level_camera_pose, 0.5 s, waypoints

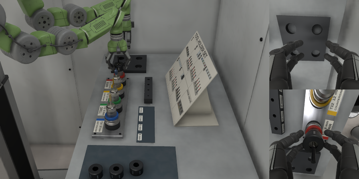R -100 688 1247, 0 100 0, -99 0 -16, 47, tips 18 -31 147, 18 32 146, -18 32 147, -18 -32 147. L -68 693 1525, -1 100 0, 4 0 100, 51, tips 18 34 147, 18 -34 147, -18 -34 147, -18 34 146. Base. Camera 812, -1 55 83, 100 3 0
R475672562500600500401500484047t500500500i500500500m500500500r500500500 L483673631499600500504500600051t500500500i500500500m500500500r500500500 B500500500

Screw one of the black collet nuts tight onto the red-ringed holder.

R475672562500600500454500411034t500508500i500493500m500491500
